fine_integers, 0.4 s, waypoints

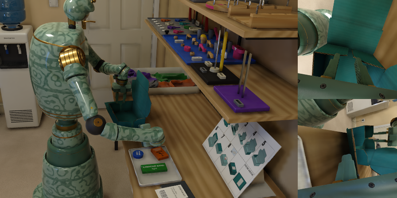R 381 -261 806, -25 86 -45, -13 43 89, 0. L 330 110 822, -7 -1 -100, 99 15 -7, 35. Base. Camera 117 -1636 1689, 20 88 -43, 98 -20 4
38064,-26094,80569,3647,-25328,-15577,0,32972,11040,82196,-20142,-23434,794,3542,0,0,0

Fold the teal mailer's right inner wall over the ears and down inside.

37255,-20177,85710,3559,-26271,-14326,38,33147,11138,81448,-20058,-23514,812,3746,10,-13,-1
